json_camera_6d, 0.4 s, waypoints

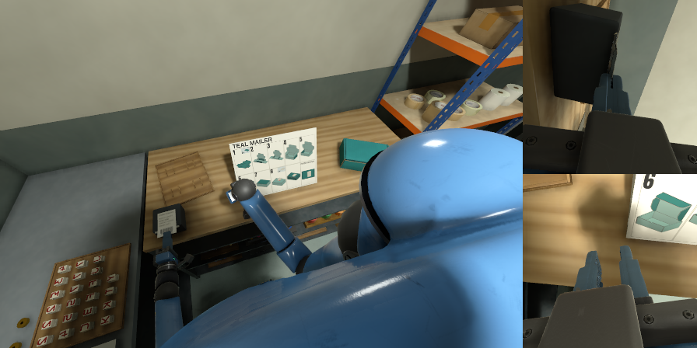R -110 90 843, -25 17 95, 86 -42 30, 24. L -390 255 804, -30 -70 64, -3 -67 -74, 0. Base. Camera 879, 0 -59 -81
{"right": {"position": [-0.110, 0.090, 0.843], "rotation": [-0.448, -0.893, 0.045, 0.860, -0.416, 0.296], "gripper": 0.024}, "left": {"position": [-0.390, 0.255, 0.804], "rotation": [-0.953, 0.243, -0.181, -0.029, -0.667, -0.745], "gripper": 0.000}, "base": [0.000, 0.000, 0.000]}

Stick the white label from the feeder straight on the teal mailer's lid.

{"right": {"position": [-0.110, 0.090, 0.843], "rotation": [-0.448, -0.893, 0.045, 0.860, -0.416, 0.296], "gripper": 0.024}, "left": {"position": [-0.387, 0.259, 0.795], "rotation": [-0.953, 0.243, -0.181, -0.028, -0.668, -0.744], "gripper": 0.000}, "base": [0.000, 0.000, 0.000]}
